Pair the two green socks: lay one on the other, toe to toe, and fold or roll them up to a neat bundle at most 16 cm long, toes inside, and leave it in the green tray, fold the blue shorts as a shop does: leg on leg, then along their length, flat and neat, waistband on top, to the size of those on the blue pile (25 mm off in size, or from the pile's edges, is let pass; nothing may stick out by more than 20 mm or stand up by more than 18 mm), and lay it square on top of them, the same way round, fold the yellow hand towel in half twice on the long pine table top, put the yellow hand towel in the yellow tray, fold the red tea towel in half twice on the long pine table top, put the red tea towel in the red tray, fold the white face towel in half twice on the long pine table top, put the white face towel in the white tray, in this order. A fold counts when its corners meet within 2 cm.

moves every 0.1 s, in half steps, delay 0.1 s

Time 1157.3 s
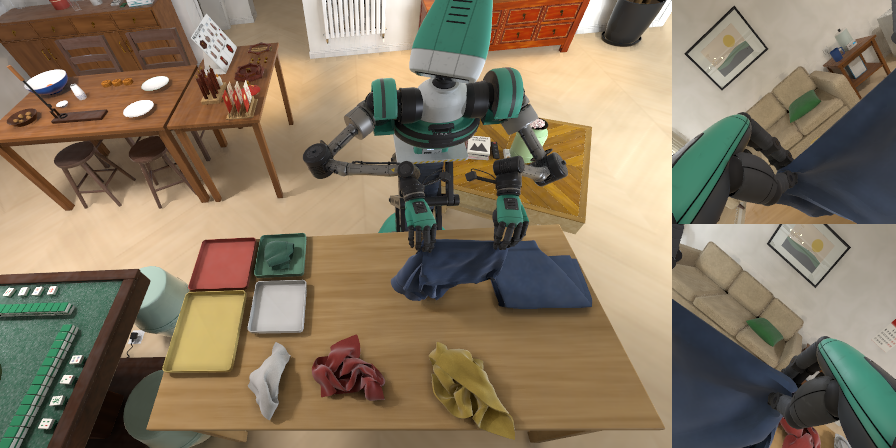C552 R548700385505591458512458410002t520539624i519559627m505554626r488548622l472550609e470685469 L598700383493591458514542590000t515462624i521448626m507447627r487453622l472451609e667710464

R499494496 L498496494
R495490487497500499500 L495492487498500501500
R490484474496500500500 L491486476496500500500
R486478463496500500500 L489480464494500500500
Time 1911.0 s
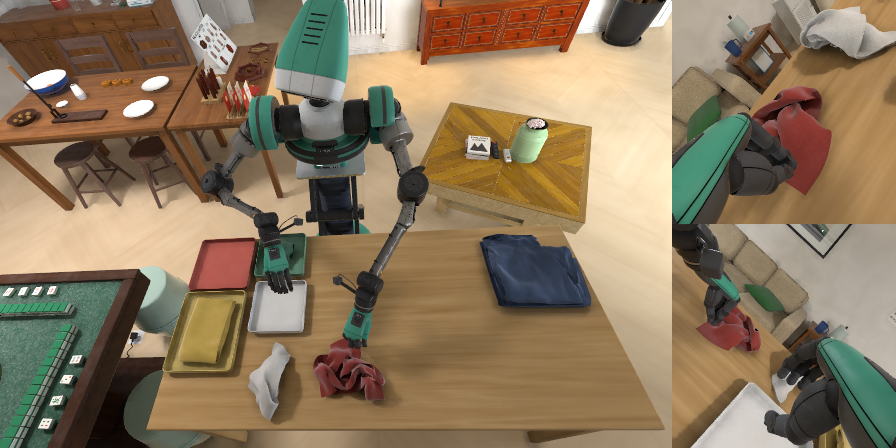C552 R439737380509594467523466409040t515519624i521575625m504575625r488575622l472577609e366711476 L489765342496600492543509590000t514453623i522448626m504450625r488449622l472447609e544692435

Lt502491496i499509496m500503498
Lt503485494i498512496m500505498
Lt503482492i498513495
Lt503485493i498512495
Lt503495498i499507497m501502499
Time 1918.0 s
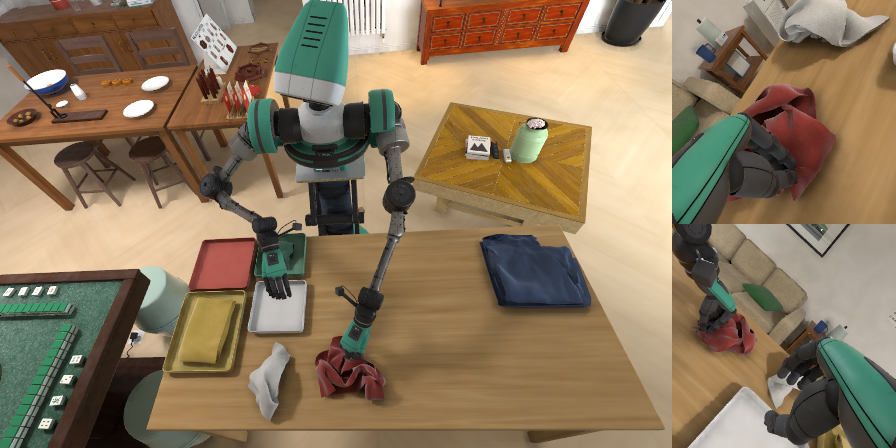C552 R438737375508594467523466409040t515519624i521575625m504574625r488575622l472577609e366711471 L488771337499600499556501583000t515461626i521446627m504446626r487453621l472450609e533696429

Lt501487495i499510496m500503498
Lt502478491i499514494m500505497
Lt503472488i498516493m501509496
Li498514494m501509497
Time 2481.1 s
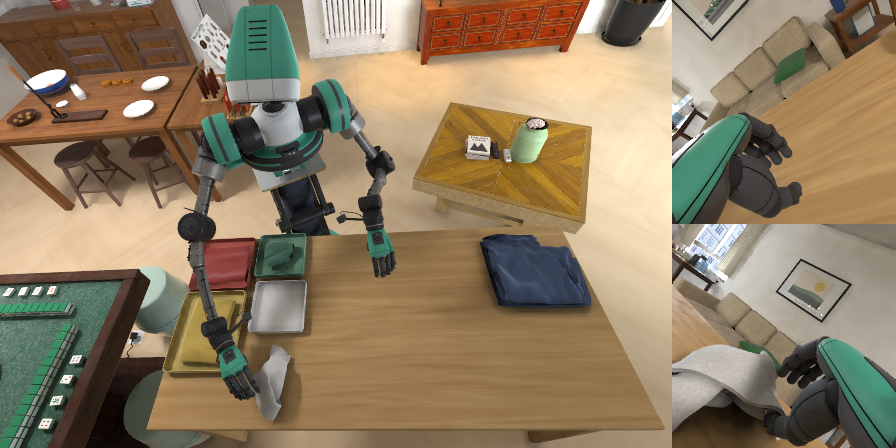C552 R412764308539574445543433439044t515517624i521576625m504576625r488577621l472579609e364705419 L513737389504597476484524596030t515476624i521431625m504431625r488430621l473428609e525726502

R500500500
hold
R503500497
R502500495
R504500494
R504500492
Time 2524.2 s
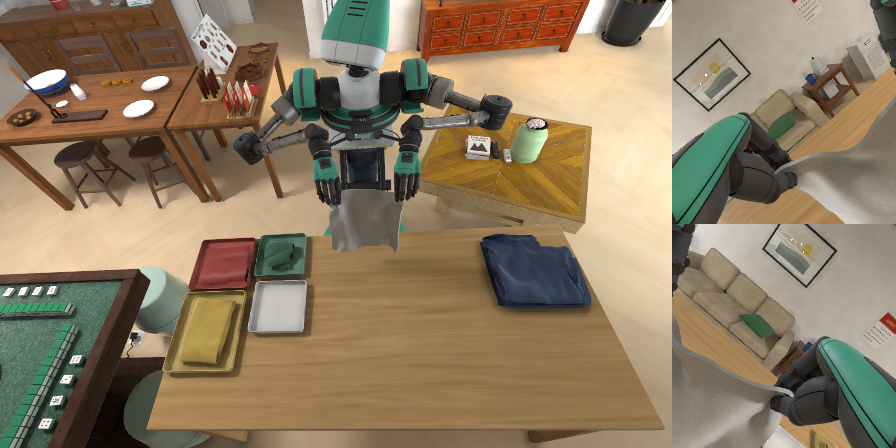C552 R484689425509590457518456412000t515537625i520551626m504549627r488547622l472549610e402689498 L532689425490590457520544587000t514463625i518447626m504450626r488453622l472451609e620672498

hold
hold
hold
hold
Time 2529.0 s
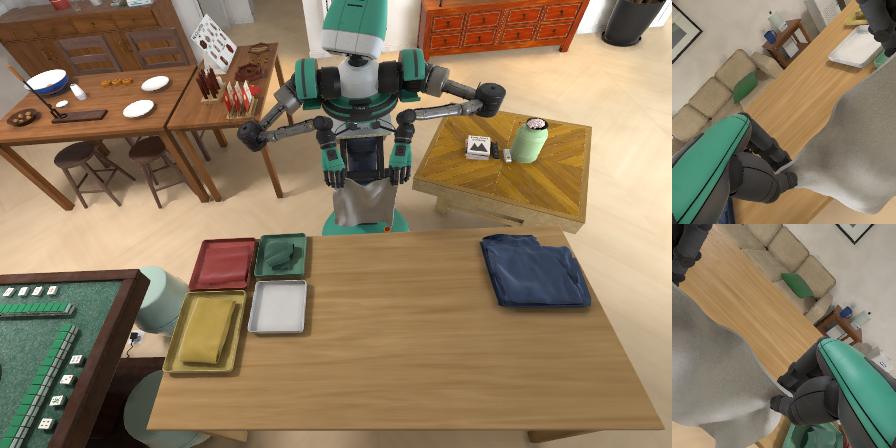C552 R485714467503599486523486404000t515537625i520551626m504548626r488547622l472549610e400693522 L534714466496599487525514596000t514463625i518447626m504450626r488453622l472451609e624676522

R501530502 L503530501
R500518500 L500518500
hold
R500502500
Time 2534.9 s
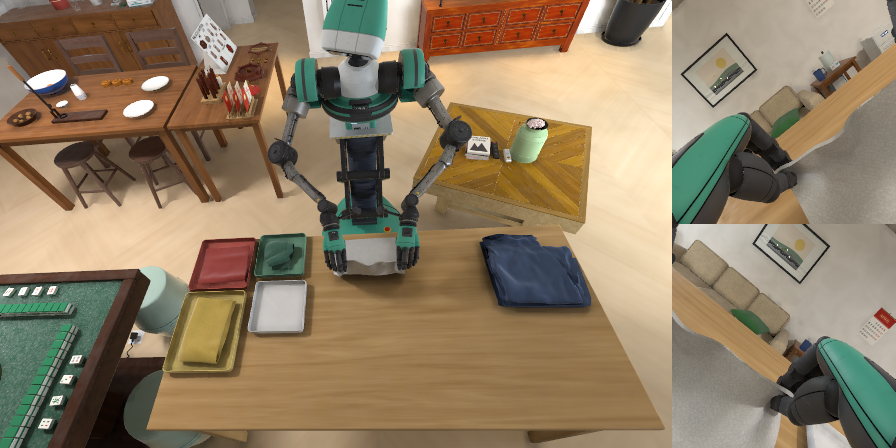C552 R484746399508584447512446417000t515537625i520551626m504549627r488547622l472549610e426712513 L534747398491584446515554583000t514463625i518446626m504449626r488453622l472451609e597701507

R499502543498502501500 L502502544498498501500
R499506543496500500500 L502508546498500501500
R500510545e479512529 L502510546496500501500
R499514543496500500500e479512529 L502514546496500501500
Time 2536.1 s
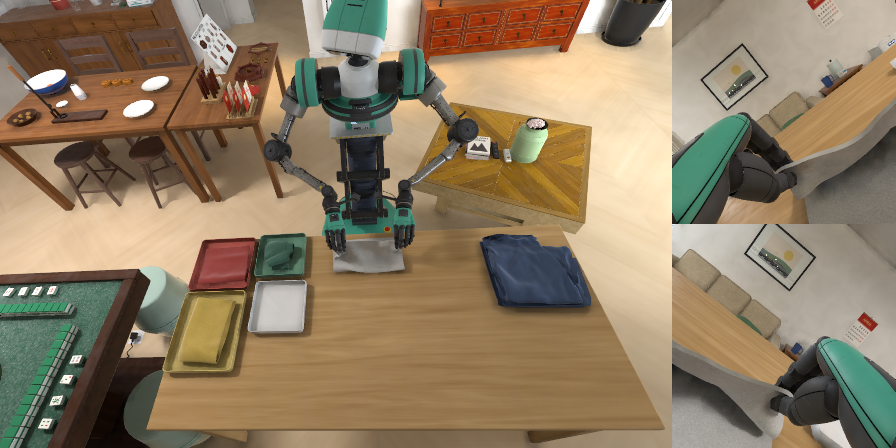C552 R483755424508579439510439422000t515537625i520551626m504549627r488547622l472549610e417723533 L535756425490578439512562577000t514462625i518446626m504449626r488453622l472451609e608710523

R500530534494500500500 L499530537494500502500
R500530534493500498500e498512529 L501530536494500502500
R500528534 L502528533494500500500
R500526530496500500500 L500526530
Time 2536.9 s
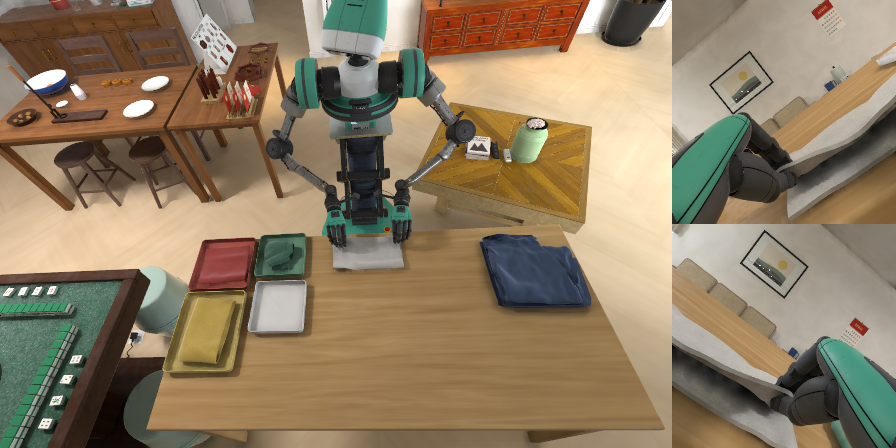C552 R483766437509574434510433426000t515537625i520551626m504549627r488547622l472549610e417728545 L535767438490574434511567573000t514462625i518446626m504449626r488453622l472451609e610716532

hold
hold
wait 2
R499500503498500501500 L501500502498500501500
R498500505497500499500 L501500504
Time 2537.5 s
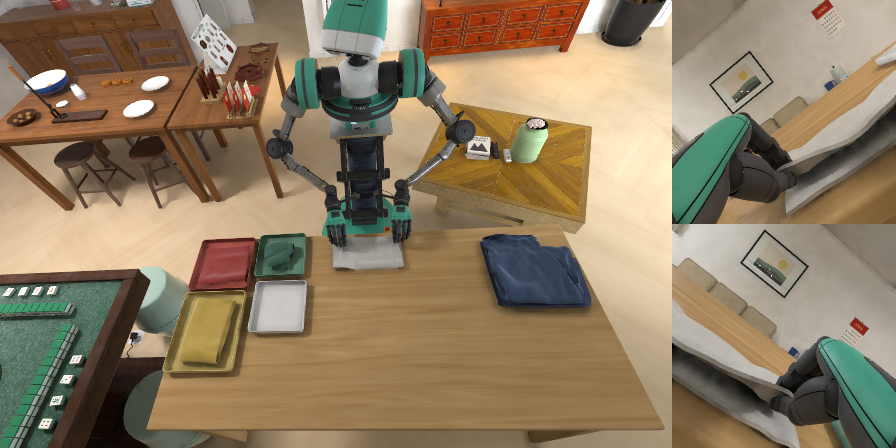C552 R483767437509574434510433426000t515537625i520551626m504549627r488547622l472549610e416728545 L535767439490574434511567573000t514462625i518446626m504449626r488453622l472451609e610716532

R498502505497500499500 L500502506496500500500
R498502505496500500500 L500502506
R498502505 L500502506496500501500
R497502503497500499500 L502500506
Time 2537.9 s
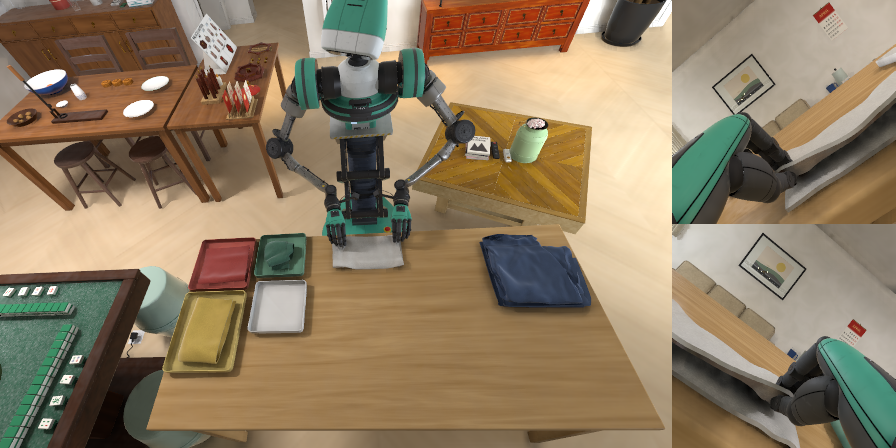C552 R483767438509573432509431428000t515537625i520551626m504549627r488547622l472549610e416729546 L535768440490573432511569572000t514462625i518446626m504449626r488453622l472451609e609717533

hold
R499500503
hold
hold
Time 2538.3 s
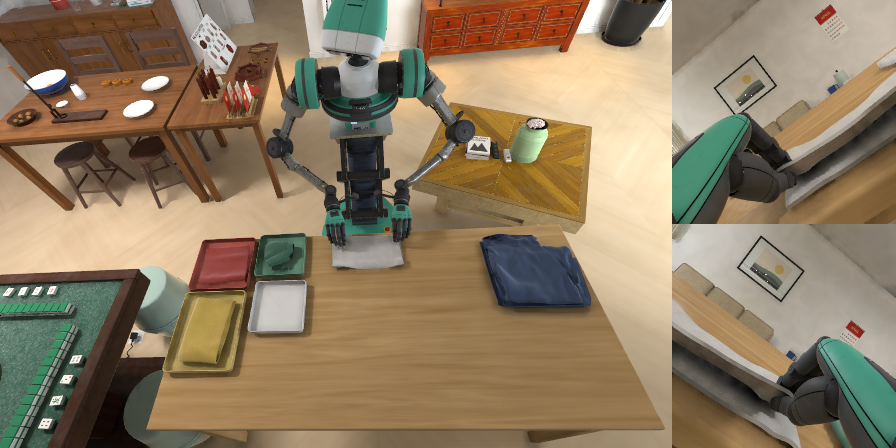C552 R483767439509572431509431429000t515537625i520551626m504549627r488547622l472549610e416729547 L536768441489572431511570571000t514462625i518446626m504449626r488453622l472451609e610717534

hold
Rt502521492i500490496m500495496r499502500l500502500 Lt503480492i502514495m500504497r500498500l500498500
R499500498t501508496i501505500m500505498r499511501l499507501 Lt502493497i503502499m500495499r499492500l499493501
Rt501493499i501514500m500516499r499517501l499518501 Lt501508499i502489499m500485500r499482500l499482501
Rt500488499i500518501m501519500r500517500l500517500 Lt500514500i500485499m500484500r500480500l499480500
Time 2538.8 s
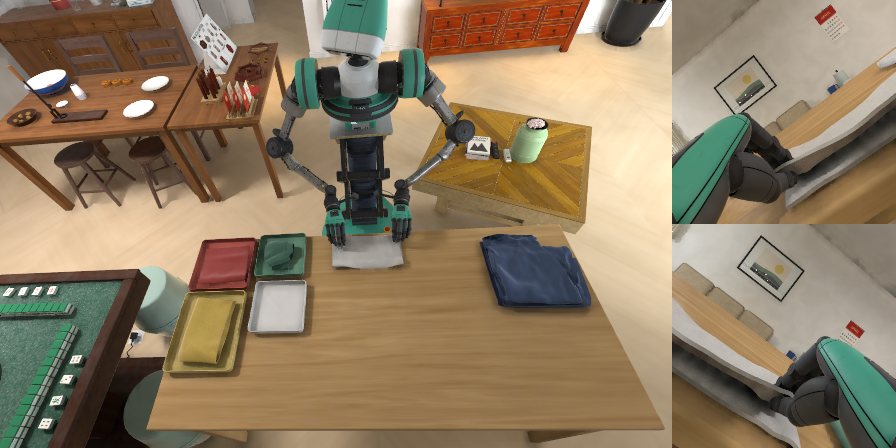C552 R482767439509572431509431429000t515537625i521552626m504551625r487552622l472553610e416729547 L536768441489572431511570571001t515461624i521445627m504446625r487448622l472447610e610717534

Rt500484500i500518499m501518500r501510499 Lt500517500i500483498m500486500l501486499
Rt500490500i500510499m500508500r501508499l501506499 Lt500510500i500491499l501493499
Rt500497500i500503499l500505499 Lt500503500i500498500m500498500l501497499
Lr500499500
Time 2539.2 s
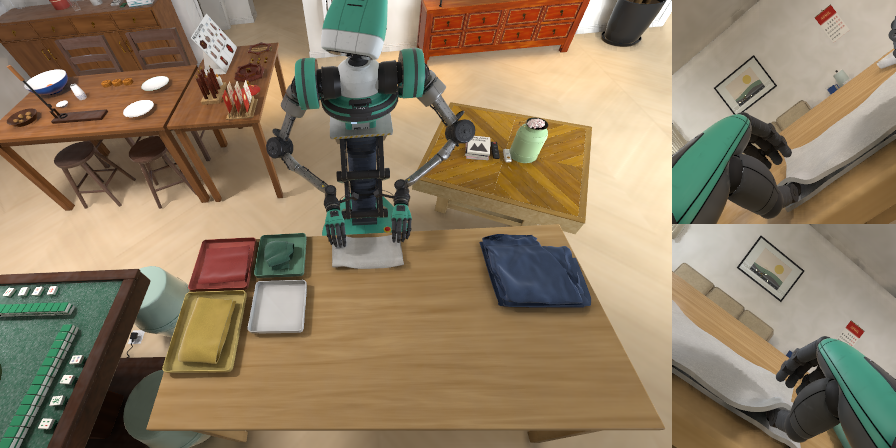C552 R482767439509572431509431429031t515524624i521570626m504570625r488567621l472569610e416729547 L536768441489572431511570571030t515475624i521429625m504430625r487431622l472430609e610717534

R500498500i500499500 L499500498t500501501
R499498498l500501500 L501498497l500499500
R499498496 L502496495e502494493
R498496494 L502496495t500502500
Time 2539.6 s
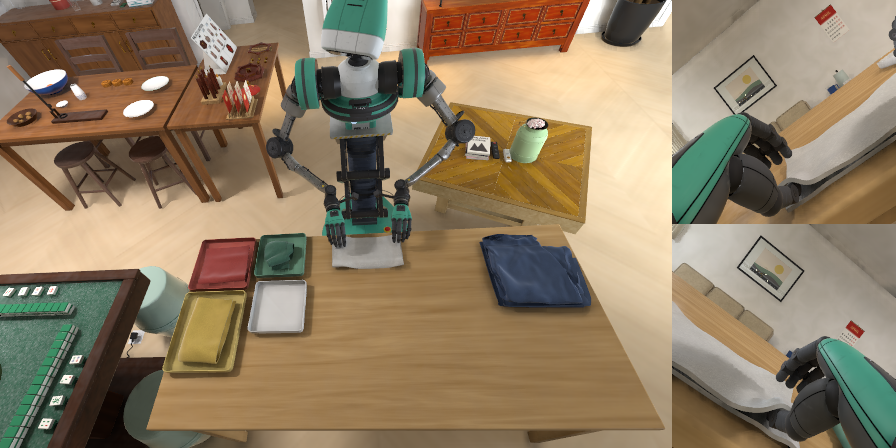C552 R482767438509572431509431429030t515524624i521569626m504570625r488569621l472572609e416729547 L536768440489572431511569571030t515475625i521431625m504431626r487430622l472428609e610717533

L502496495
R499496496 L500498496t500501500
L501498497t500499500
L501498497
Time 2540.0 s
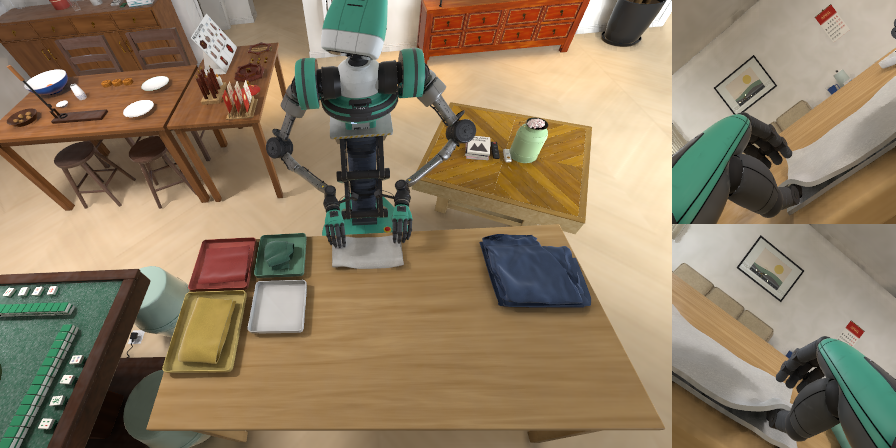C552 R482766437509572431509431429030t515524624i521569626m504570625r488569621l472572609e416728546 L536767439489572431511569571031t515477624i521431625m504431626r487430622l472428609e610716532

hold
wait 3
R497500499
R496500500 L503500501
R491498499 L505500502
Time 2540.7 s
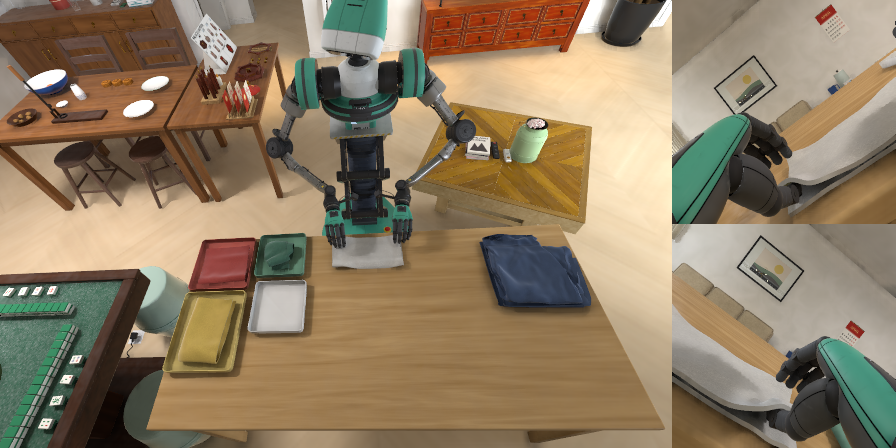C552 R482767437509572431509431429030t515524624i521569626m504570625r488569621l472572609e416728546 L536767439489572431511570571030t515476624i521431625m504431626r487430622l472428609e610716532

R487498500 L508498505
R482500503 L509498507
R480500503 L511500507
R478500504 L512500508
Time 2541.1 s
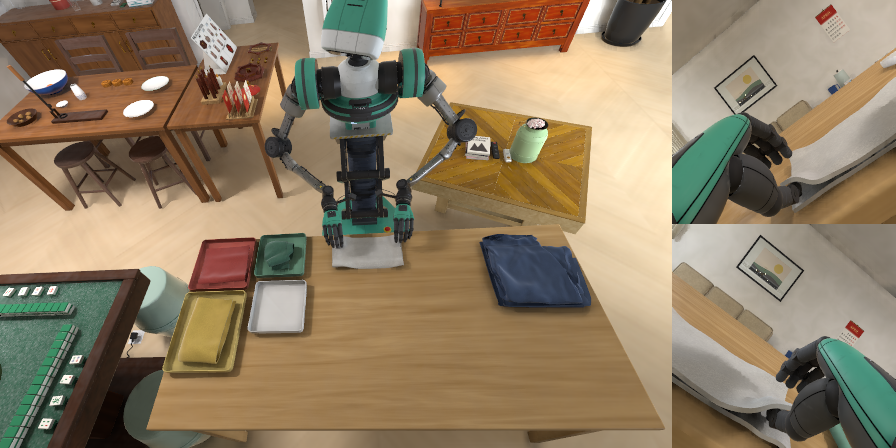C552 R479767438509572431509431429030t515524624i521569626m504570625r488569621l472572609e414728547 L538767440489572431511569571030t515476624i521431625m504431626r487430622l472428609e611715533

R480498503 L512498510
R481498505 L512498510
R481498507 L513500512
R479500508 L514500514
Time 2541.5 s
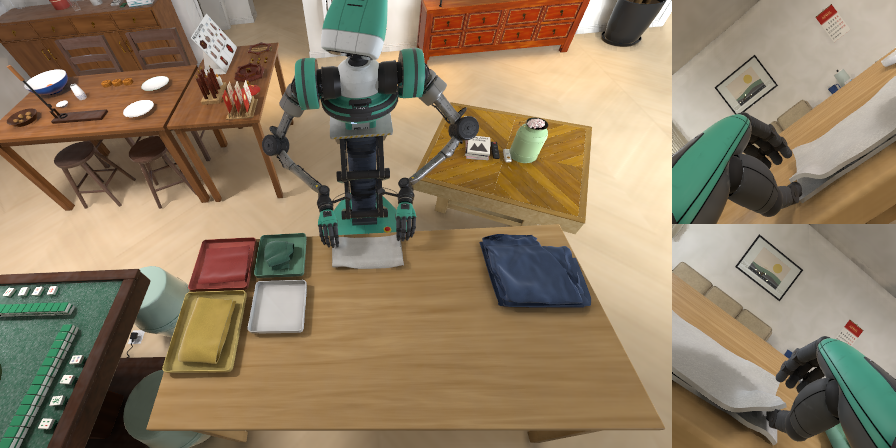C552 R475766438509572431509431429030t515524624i521569626m504570625r488569621l472572609e412726549 L540767442489572431511570571030t515476624i521431625m504431626r487430622l472428609e613714535

R479500508e482488504 L512498515
R482498509 L509498514
R488498507 L509500512
R491500505 L505500509
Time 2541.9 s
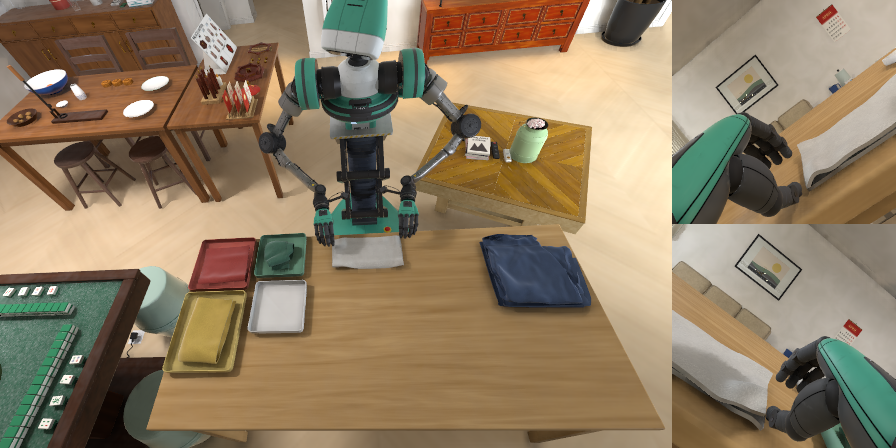C552 R471766440509572431509431429030t515524624i521569626m504570625r488569621l472572609e408724550 L543767445489572431511569571030t515476624i521431625m504431626r487430622l472428609e616713537

R494500502 L504500505
hold
R498500501
hold
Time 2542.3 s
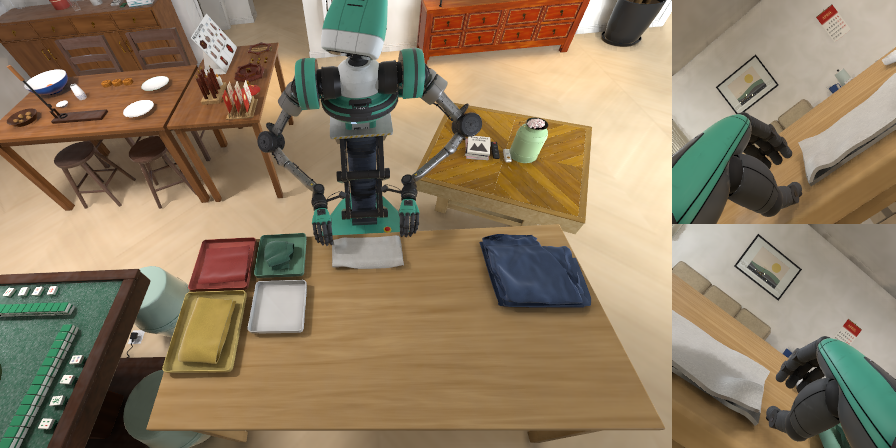C552 R469766441509572431509431429030t515524624i521569626m504570625r488569621l472572609e407723551 L544767446489572431511570571030t515476624i521431625m504431626r487430622l472428609e617712538

hold
R501494502501502502500t500497500i500503500m500502500r500503500l500503500 L500494500502502499500t500503500i500498500m500498500r500498500l500498500
R501488502505504502500t500495500i500505500m500505500r500505500l500505500 L500488500504504499500t500505500i500495500m500495500r500495500l500495500
R501476504509506501500r500505500 L499478498510508498500
R503468507513508501500m500503500 L499472498514512497500
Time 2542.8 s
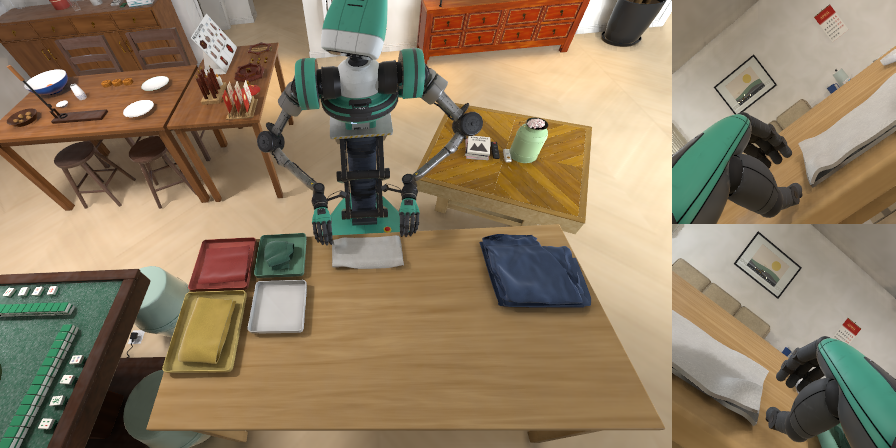C552 R469765441508573432508432427034t515522624i521572626m504572625r488572621l472574609e407723551 L544766446489573432512568572034t515478625i521429625m504429626r487428622l472426609e617711538

R505464509520510501500 L499468496518514496500
R508468510522514502500 L495470498521518494500
R509480512522516502500 L492480496521520494500
R510492515522516500500 L492490496521520494500
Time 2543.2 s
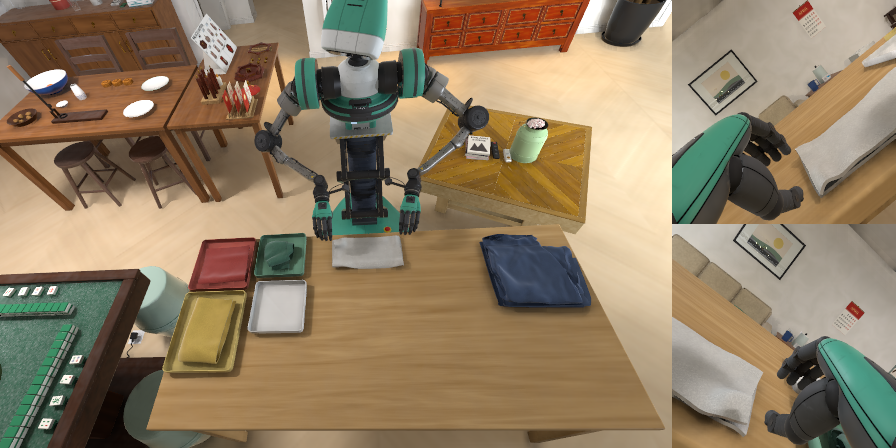C552 R470759443502581442503442419040t515520624i521574626m504574625r488575621l472577609e405721548 L543760446485581444522558578040t515480625i521426625m504426626r487425622l472423609e622704536

R510498515521518499500 L490496495521520492500
R512498515521520499500 L488498496519520493500
R514498514520520497500e528514477 L485498495519520493500
R516498513520520497500 L483498496518520491500
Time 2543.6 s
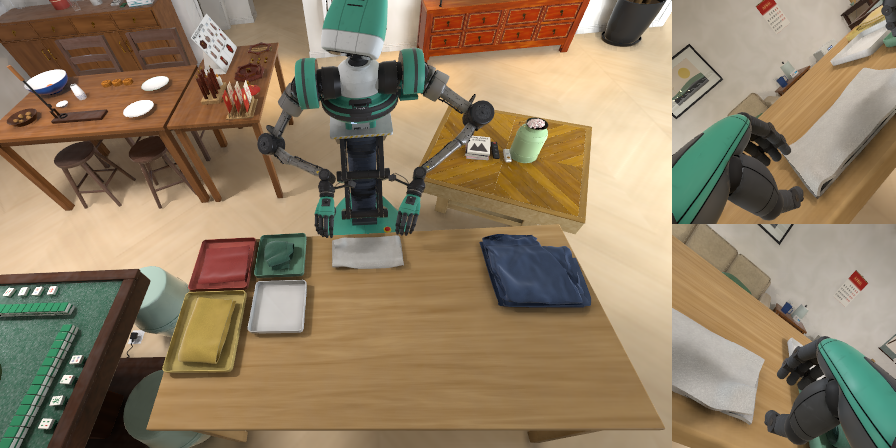C552 R472758447496589455491455411040t515520624i521574626m504574625r488575621l472577609e409723545 L541759445482589459537545581040t515481625i521426625m504426626r487425622l472423609e623697532

R518498515520522497500 L481496494518520491500
R521496516520524497500 L479496495518520491500e486450452
R522498518519524495500 L476496494517520489500e480446448
R522498518519524495500 L476498492517522489500
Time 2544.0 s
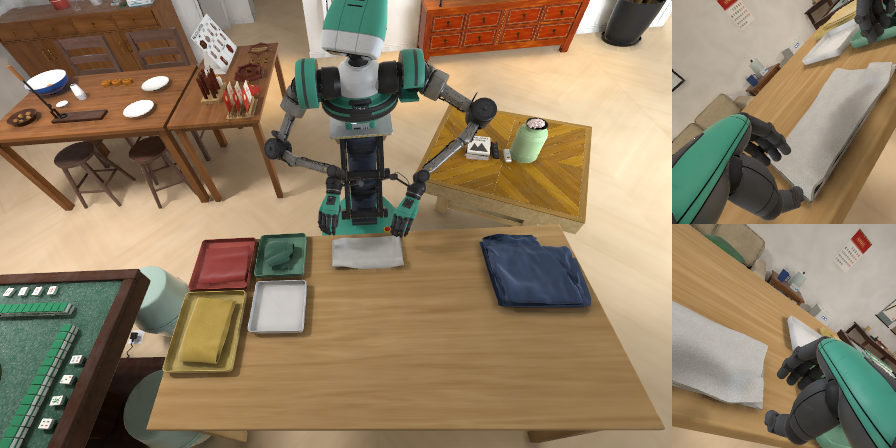C552 R476758451493595470475469408040t515520624i521574626m504574625r488575621l472577609e417727540 L537759445483595473551532580040t515481625i521426625m504426626r487425622l472423609e621689523

R522500519517526494500 L472500493517522489500
R523498517517526494500 L472498493515520488500
R523498515515524494500 L473498495511518489500
R520498514511520496500 L477498496510516492500
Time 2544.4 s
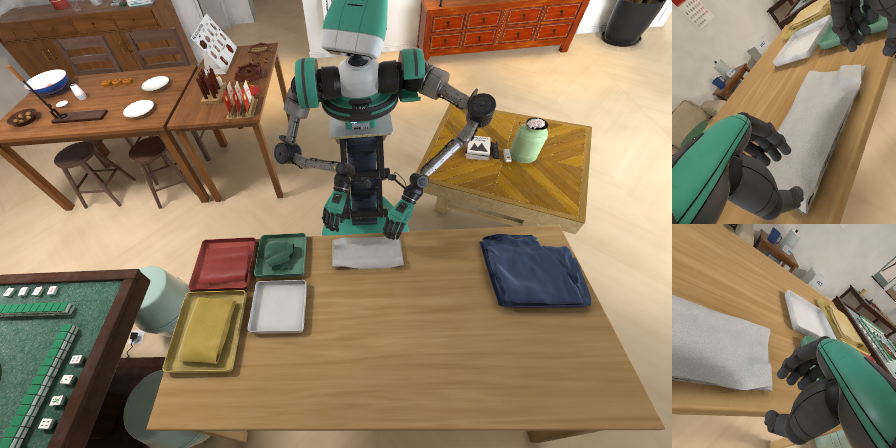C552 R480758455493598484457482411040t515520624i521574626m504574625r488575621l472577609e427731537 L531759444488598486565518573040t515481625i521426625m504426626r487425622l472423609e614678512

R515500511507516497500 L486498497507510495500
R507498506506510498500 L492498496503506497500
R503498503 L496500501
hold
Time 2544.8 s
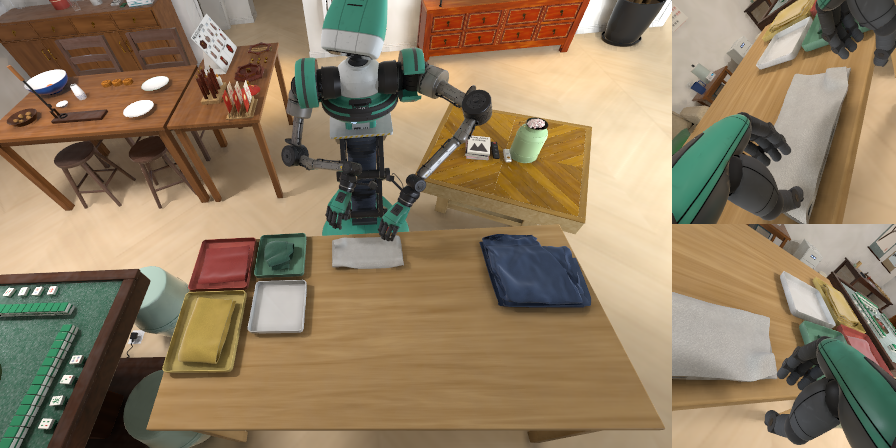C552 R484758458494599491446489416040t515520624i521574626m504574625r488575621l472577609e434732535 L528759443492599492572512568040t515481625i521426625m504426626r487425622l472423609e609671506

R500500500 L500498500502500499500
hold
hold
hold
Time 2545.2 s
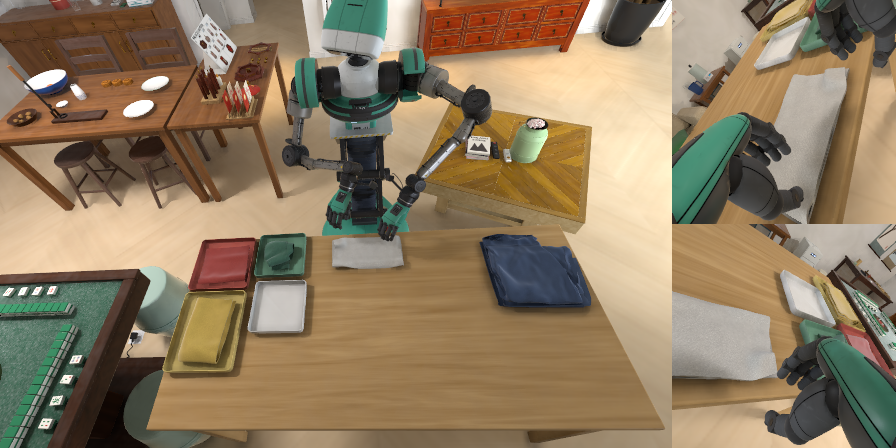C552 R484758458495599491446490416040t515520624i521574626m504574625r488575621l472577609e434732535 L528759443492599493573511568040t515481625i521426625m504426626r487425622l472423609e608670505

B505500500
B514500500
B523500500
L500506494 B529500499
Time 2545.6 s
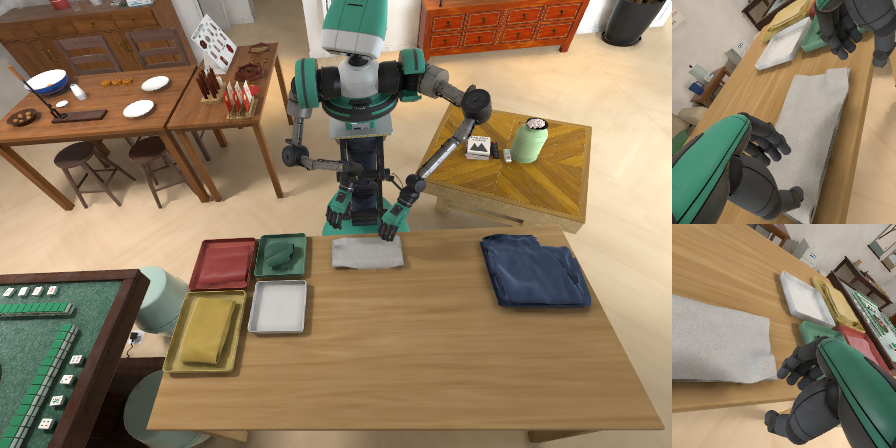C552 R484757456495599491446489416040t515520624i521574626m504574625r488575621l472577609e434732533 L528758441492599492573511568040t515481625i521426625m504426626r487425622l472423609e608670503

B532500499
B532500500
B528500500
B521500499
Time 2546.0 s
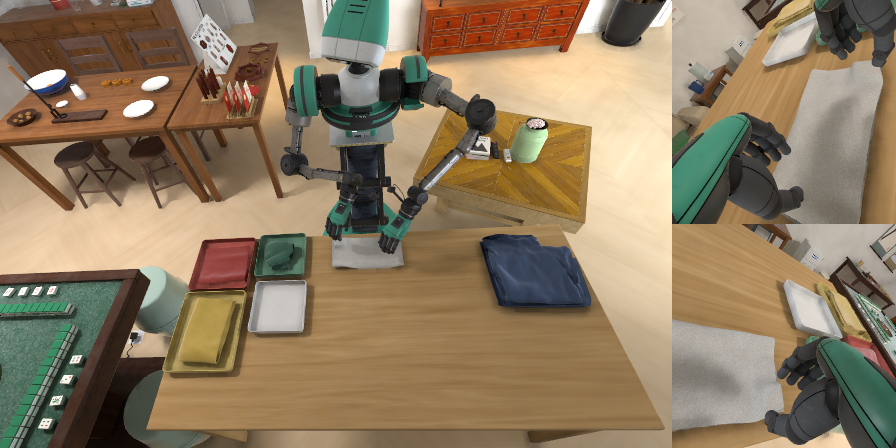C552 R483758442495599491446490416040t515520624i521574626m504574625r488575621l472577609e434732520 L528759427492599493573510568040t515481625i521426625m504426626r487425622l472423609e608670490

B512500499
hold
L500496504
hold
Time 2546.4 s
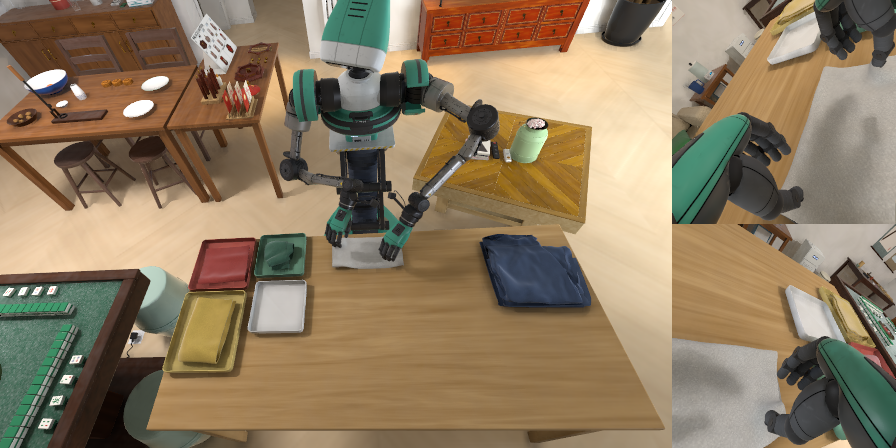C552 R483758436495599492446490416040t515520624i521574626m504574625r488575621l472577609e434732514 L527759421492599493573510568040t515481625i521426625m504426626r487425622l472423609e608670484

hold
hold
hold
hold
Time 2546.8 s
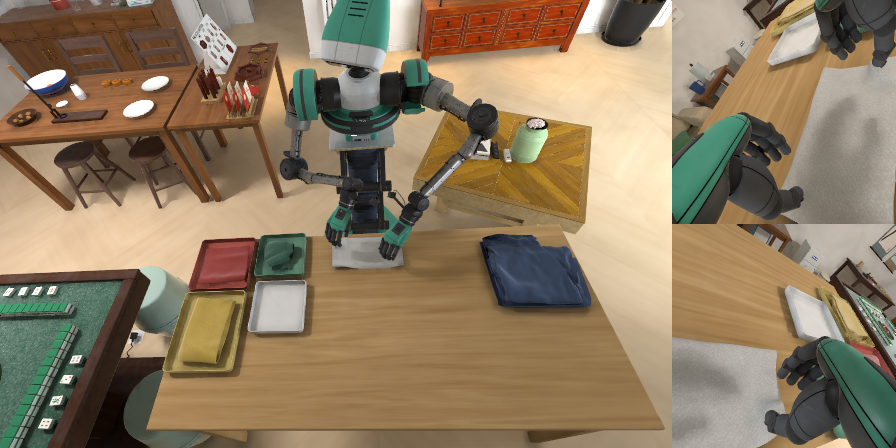C552 R483758436495599491446490416040t515520624i521574626m504574625r488575621l472577609e434732514 L527759422492599493573511568040t515481625i521426625m504426626r487425622l472423609e607670484

hold
R503504501502502499500 L498504501501502497500
R507514502505504496500 L493512498504506494500e482498487
R511524502510508492500 L487522494507512491500e471502479
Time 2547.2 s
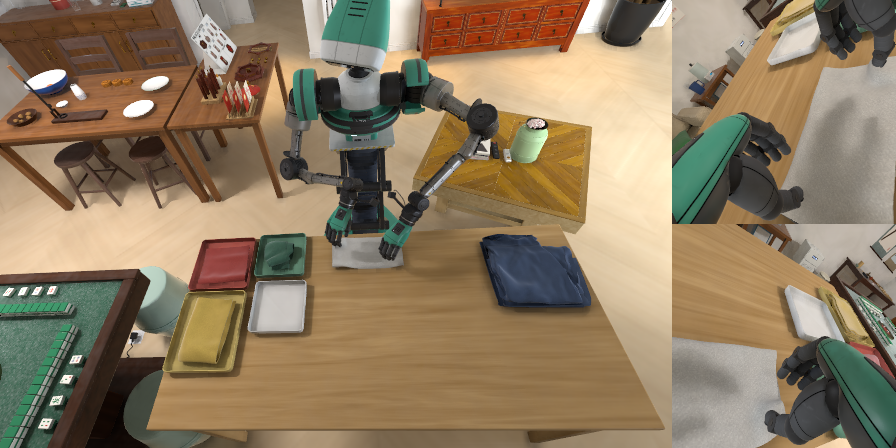C552 R483758436495600492446490417040t515520624i521574626m504574625r488575621l472577609e434732514 L527759422493600493573510567040t515481625i521426625m504426626r487425622l472423609e607670483

R514532503514510491500 L483530496508514488500e466512478
R511536502511508494500 L486532497507510491500e474524486
R507534502 L493530498505506496500
R503530501 L499526503
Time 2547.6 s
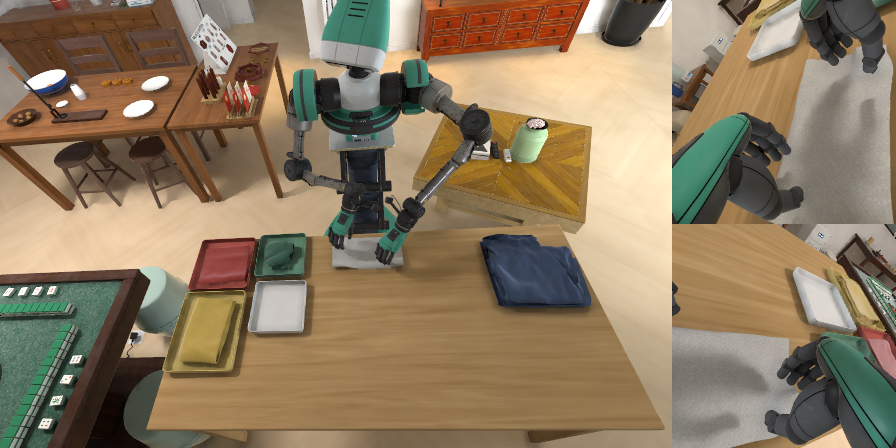C552 R486765437500600500440500420040t515520624i521574626m504574625r488575621l472577609e439733514 L524765421499600499579501561040t515481625i521426625m504426626r487425622l472423609e601673480

R500520500500500500500 L501518502
R500510500 L500512500
hold
L500502500
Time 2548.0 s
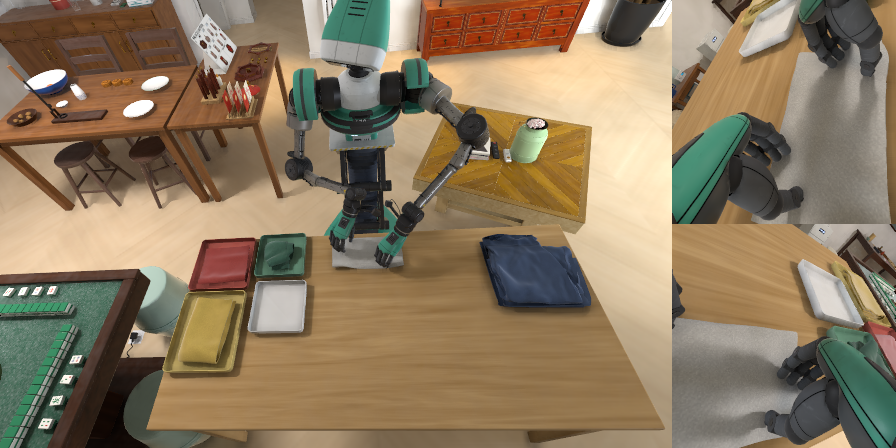C552 R486769437500600500440500420040t515520624i521574626m504574625r488575621l472577609e439734515 L524770421500600500580500560040t515481625i521426625m504426626r487425622l472423609e599676479

hold
hold
R500502500 L500502500
R500504500 L500504500
R499504496500498500500 L502504499500496500500
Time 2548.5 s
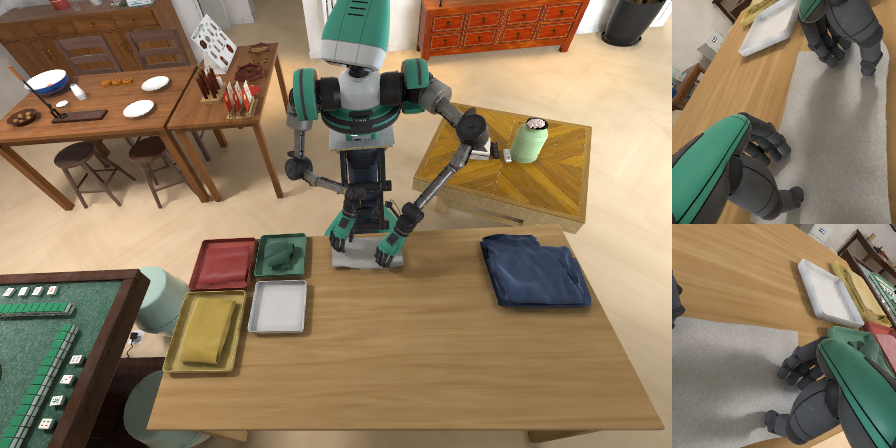C552 R486770437500600500440500420040t515520624i521574626m504575625r488575621l472577609e439734515 L524770421500600500580500561040t515481625i521426625m504426625r487425622l472423609e599676479

R499502492500492500500 L503502501500492500500
R497500482500484500500 L506502504499486498500
R496500472500478500500 L507502506499478498500
R496502465500472500500 L507502506500472500500
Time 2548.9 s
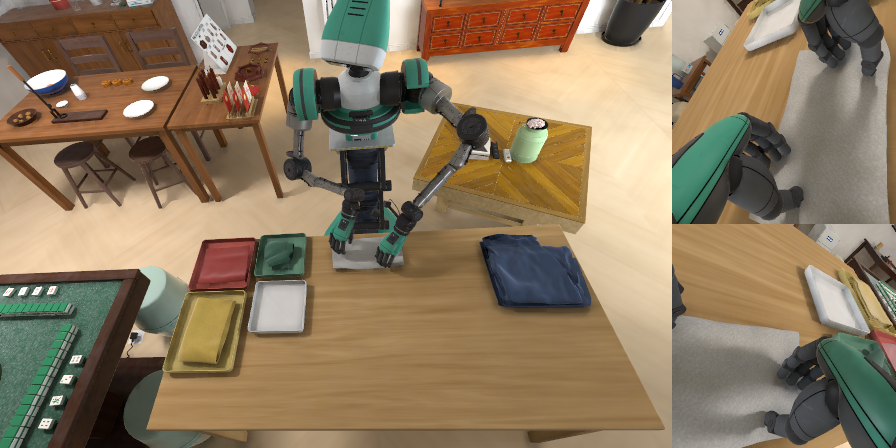C552 R486770435500600500447500415040t515519624i521574625m504574625r488575621l472577609e438733515 L525770422500600499575500566040t515480624i521426625m504426625r487425622l472423609e600676479

R495502463500468500500 L507502506502468499500i501499500
R497500465500470500500 L507502506500468500500t500501500
R498500467499472498500t501500500 L505502507500470500500
R499502468499474498500i501501500 L503502507500472500500
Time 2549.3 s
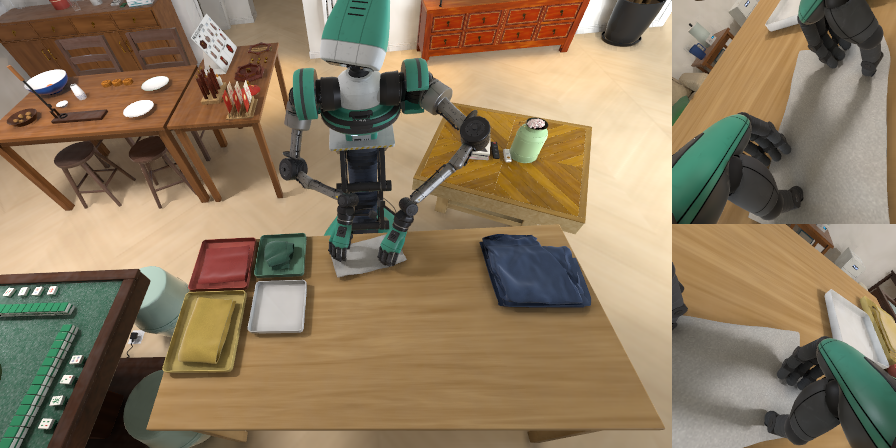C552 R485770427499600500467500406040t515519624i521574625m504574625r488575621l472577609e434731512 L526770423500600500558500581040t515480624i522425625m504426625r487425622l472423609e603681482

R500502470500474500500 L501502508500474500500i500501500m500500499
R502500471500474500500 L502502510500472500500t501501500e501512502
R501500470499472498500t500501500m500501500 L502502510500472500500i499501500
R502500471499472498500 L498500511500472500500
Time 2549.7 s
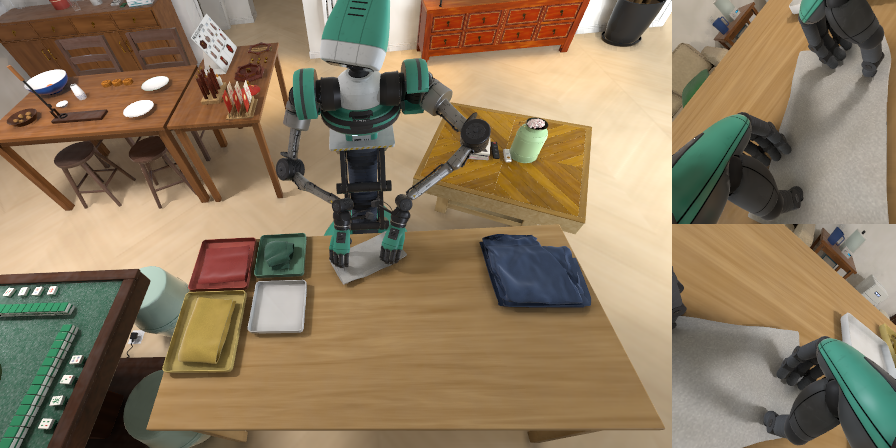C552 R486770421500600501486500401040t515519624i522574625m504574625r488575621l472577609e431728509 L526770425500600499541501591040t515480624i522426625m504426625r487425622l472423609e604684484

R505500473499472498500i500501500m500502500e487482481 L496500512502472499500
R505502474500472500500 L494500513502472499500m500500501
R505500474498472501500 L495502515500472500500
R507500478499476498500 L496502512499474498500
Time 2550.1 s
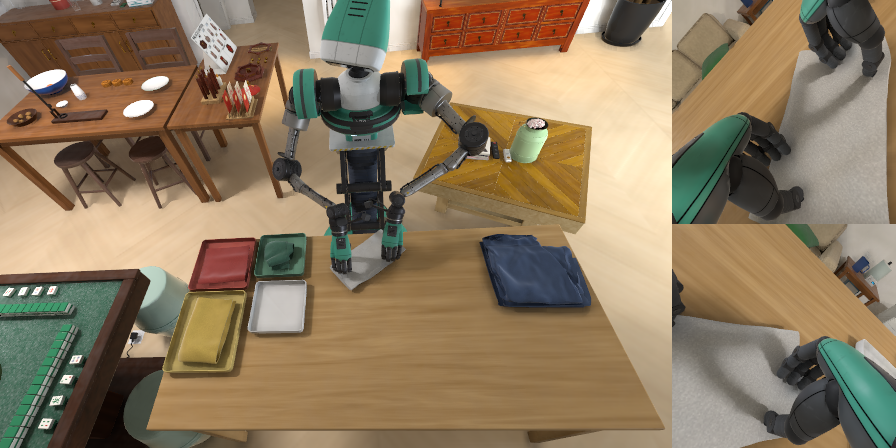C552 R486770415500600501507501400041t515519624i521575625m504574625r488575621l472577609e429725505 L526770427499600500521500598040t515481624i521426625m504425625r487425622l472423609e603687484

R506500483499480498500i499500500 L495502510499480498500
R504500488500486500500t499501500m501501501 L495500508500486500500t500501500
R504502492500492500500 L498502505502492499500
R503502497500496500500 L499502503502496499500
